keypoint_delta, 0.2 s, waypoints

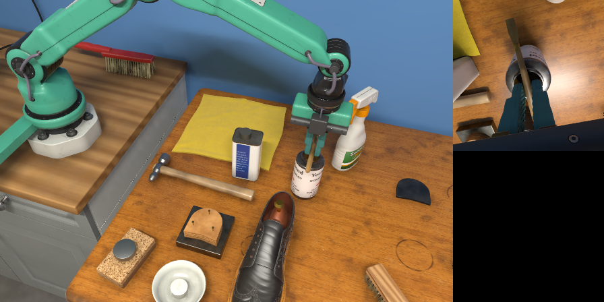R 187 557 572, 0 100 0, 95 0 -32, 10. Camera 1498, 0 70 71, 100 0 0

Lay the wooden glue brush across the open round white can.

R500503500504501499496501502
